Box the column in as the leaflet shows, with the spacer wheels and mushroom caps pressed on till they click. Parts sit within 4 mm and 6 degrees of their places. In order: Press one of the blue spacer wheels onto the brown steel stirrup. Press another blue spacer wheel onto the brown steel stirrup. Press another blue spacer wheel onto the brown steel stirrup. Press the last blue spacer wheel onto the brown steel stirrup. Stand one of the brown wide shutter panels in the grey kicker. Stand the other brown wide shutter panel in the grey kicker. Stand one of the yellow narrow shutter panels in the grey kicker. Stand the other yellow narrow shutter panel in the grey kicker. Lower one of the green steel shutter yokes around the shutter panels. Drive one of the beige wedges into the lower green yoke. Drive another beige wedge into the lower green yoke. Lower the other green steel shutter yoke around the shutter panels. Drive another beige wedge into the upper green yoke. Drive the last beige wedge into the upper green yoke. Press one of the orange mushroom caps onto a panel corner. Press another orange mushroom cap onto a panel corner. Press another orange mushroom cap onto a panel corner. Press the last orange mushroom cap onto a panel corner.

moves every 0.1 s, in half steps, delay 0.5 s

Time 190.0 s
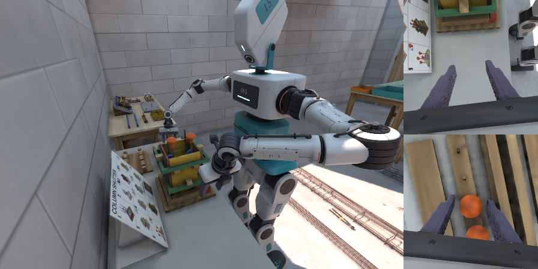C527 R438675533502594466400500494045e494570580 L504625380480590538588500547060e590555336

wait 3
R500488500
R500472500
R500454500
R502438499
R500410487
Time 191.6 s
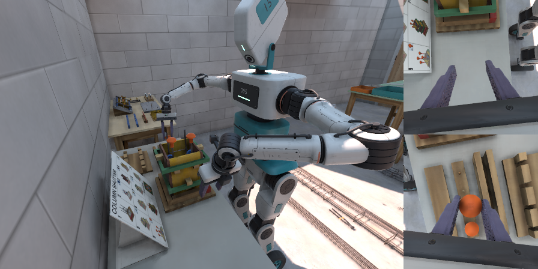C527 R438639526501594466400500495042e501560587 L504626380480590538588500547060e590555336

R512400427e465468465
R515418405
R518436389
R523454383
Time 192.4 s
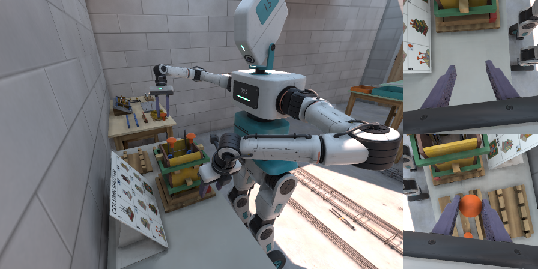C527 R442594498502594466400500494042e489548575 L504626380480591538588500547060e590555336

R535494396
R526518432
R513536470
R504528494
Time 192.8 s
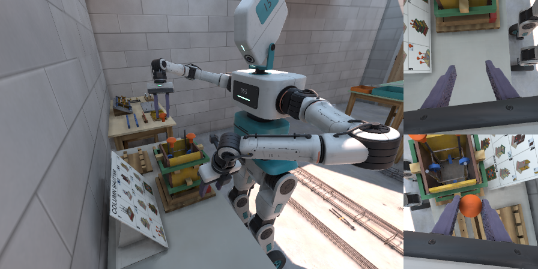C527 R448586472502594466400501494042e480541559 L504625380480591537588500547060e590555336

R500510500
hold
hold
R499512496
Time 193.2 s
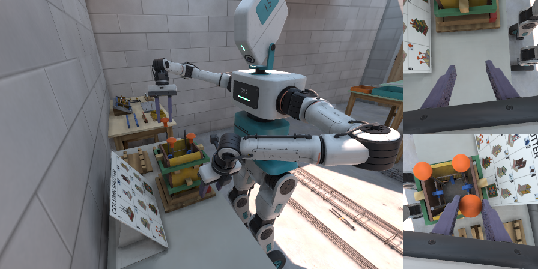C527 R454589456502594466400500495042e476540548 L504626380480590538588500547060e590555336

R499522492
R500522494
R500516500
R501510502
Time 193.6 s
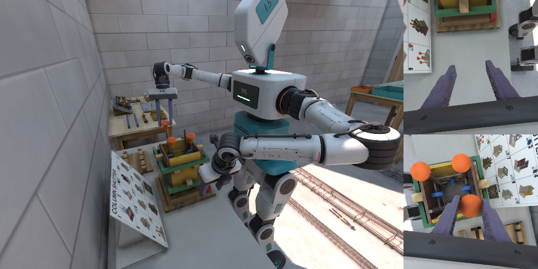C527 R454590456502594466400500494042e476541549 L504626380480590538588500547060e590555336

hold
hold
hold
R500514500
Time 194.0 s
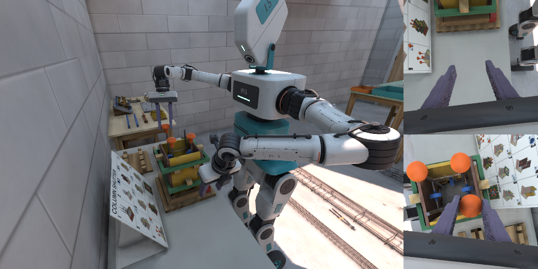C527 R454595455502594466400500494042e475543548 L504626380480590538588500547060e590555336

R502528499
R500530500
R500526500
R498522501
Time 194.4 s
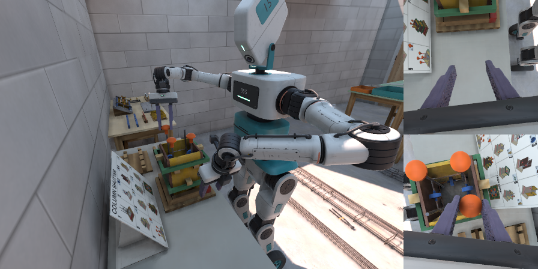C527 R454595455502594466400500494042e475543548 L504626380480590538588500547060e590555336

R498518501
R498516501
R498516501
hold
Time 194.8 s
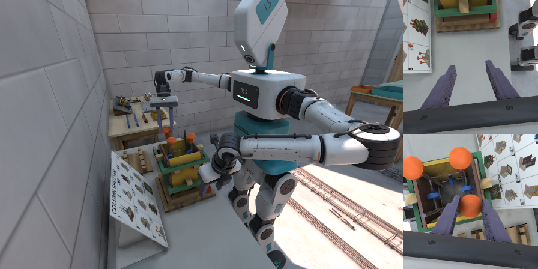C527 R454601455502594466400500494042e475546549 L504626380480591538588500547060e590555336

hold
R498512501502500499515
R500510500502500499514
R500506500
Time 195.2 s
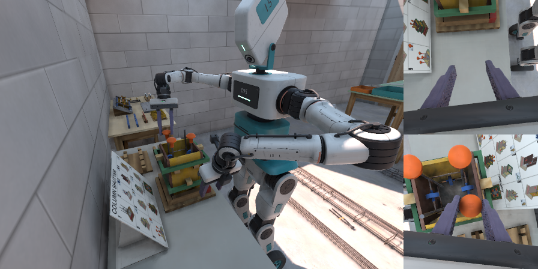C527 R454602455502594465400500494042e475547549 L504626380480590538588500547060e590555336

R500504500
hold
hold
hold
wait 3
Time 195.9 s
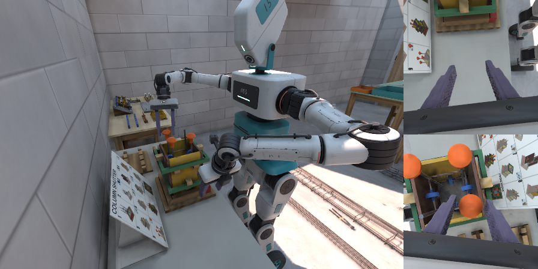C527 R454603455503594466400501494056e475547549 L504626380480591538588500547060e590555336

R498470501e501482497
R496442508e504470501
R488442548e515478533
R480462593e527494569
R475486616
R473512618500500500506
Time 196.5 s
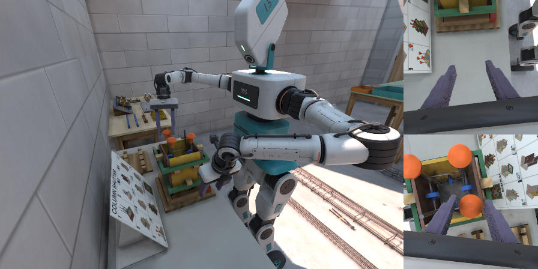C527 R454602455503594466400501494056e475545548 L504626380480590538588500547060e590555336

R476542613
R477560609
R477568604
R477568602e545524555
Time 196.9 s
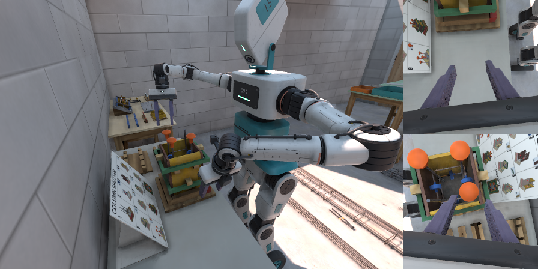C527 R450591468502594465400500495056e480543561 L504626380480590538588500547060e590555336

R473566604e542516545
R469566603
R469566603
R470566602
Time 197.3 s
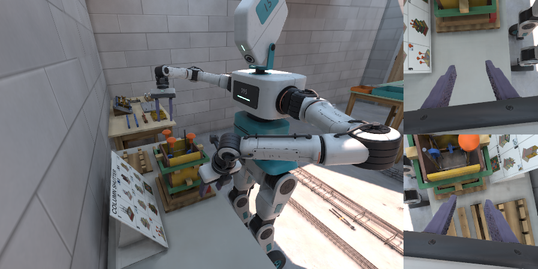C527 R446601494502594465400500495061e490551577 L504626380480590538588500547060e590555336

R474570599
R476576594
R479590583
R482604567
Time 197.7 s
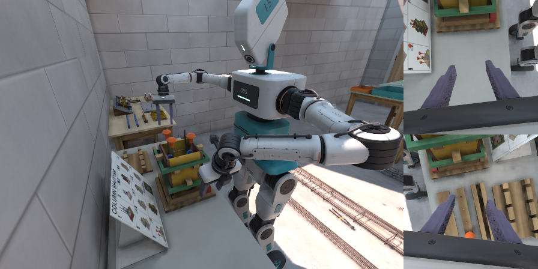C527 R440616517502594465400501494062e499555586 L504626380480590538588500547060e590555336

R489616544e480518485 L500500500
R495618523
R497596509
R499570504
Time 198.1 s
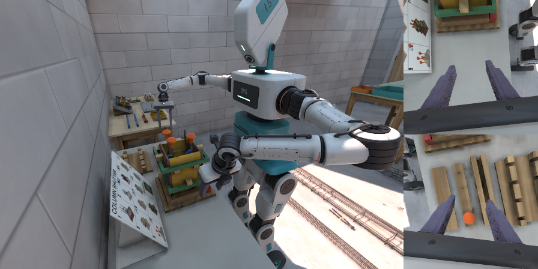C527 R434632538503594465400501494062e502559588 L504626380480590538588500547060e590555336

R499536503
hold
hold
hold
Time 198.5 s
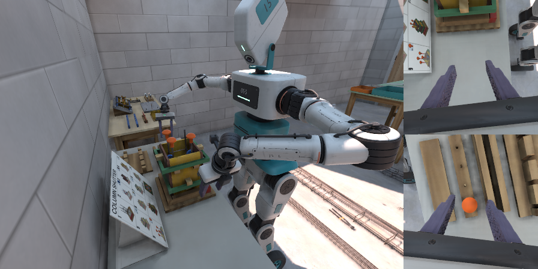C527 R433657547503594465400501494062e498564584 L504626380480591538588500547060e590555336

R500524500
R498548501
R498548501
R498536501500500500460
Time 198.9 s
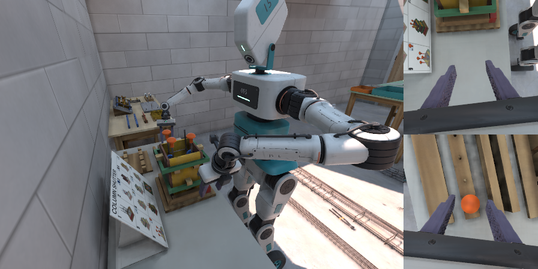C527 R432664547502594466400500495062e497566583 L504625380480590538588500547060e590555336

R500520500503500501460
R499506498501500502460
R498500501
R501500502500500500460
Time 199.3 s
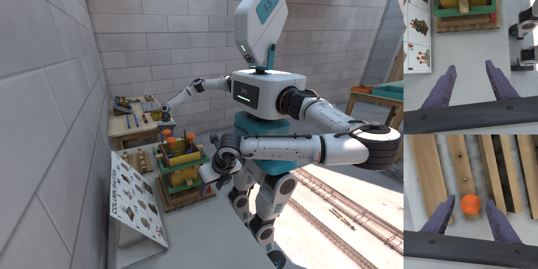C527 R432671547502594466400501494062e495570580 L504626380480591538588500547060e590555336

R500500500500500500490
R500500500500500500490
R500500500500500500490
hold
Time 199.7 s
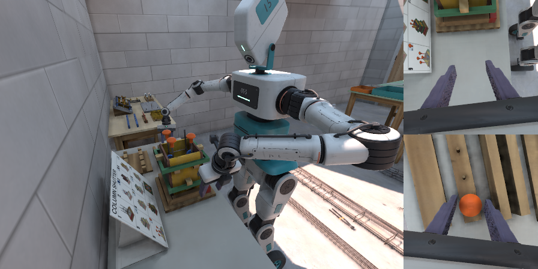C527 R432674547502594466400500494043e494571579 L504626380480590538588500547060e590555336

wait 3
R498486501
R499470503
R499454503
R500438500
R504414488
R508392479499500498500
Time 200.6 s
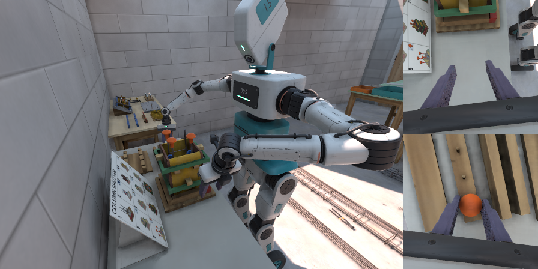C527 R432673547502594466400500494042e494570580 L504626380480591538588500547060e590555336

R515380474e525464525
R518376471e524466522
R520378470e521474518
R522380470e514480510
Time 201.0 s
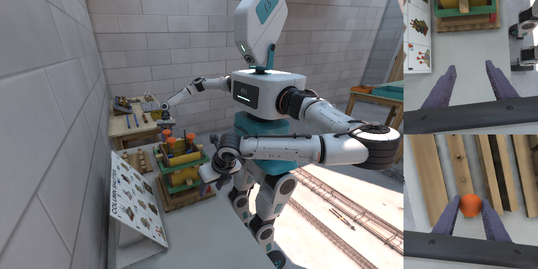C527 R432659547501594466400499495042e498565585 L504626380480591538588500547060e590555336

R523382467
R525384462
R531390448
R538398431
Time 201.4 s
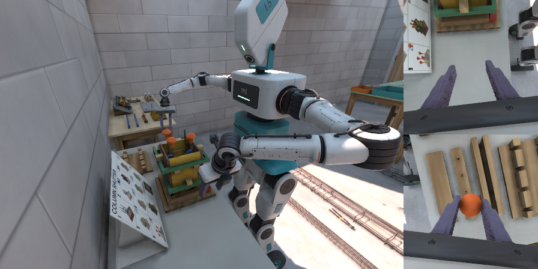C527 R435632541501594466400499495042e504557590 L504626380480590538588500547060e590555336

R543418414
R547440400
R552460395e470478474
R557474393
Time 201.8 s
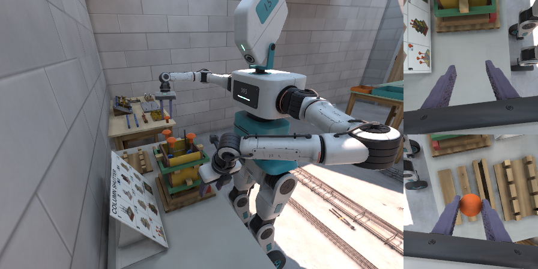C527 R441606532501594466400499495042e505554590 L504626380480591538588500547060e590555336

R561476392
R561478392
R561480392
R561482390e454470437
